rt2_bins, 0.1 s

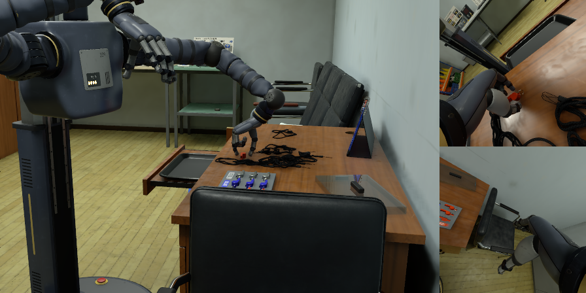R 471 -236 1116, 0 0 -100, 100 0 0, 96, tips 15 -12 123, 21 106 124, 4 106 125, -13 107 122, -28 104 102. L 397 432 781, 0 -1 -100, 96 29 0, 19, tips 15 -23 124, 15 -71 126, 6 -43 74, -10 -40 66, -21 -39 60. Base. Camera 1122 -1148 1234, -45 86 -24, 89 46 1

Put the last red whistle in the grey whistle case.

0 128 128 128 128 128 128 0 128 128 128 128 128 128 128 128 128 128 128 128 128 128 128 128 128 128 128 128 128 224 128 126 128 128 131 128 128 128 128 128 128 128 128 128 128 128 128 128
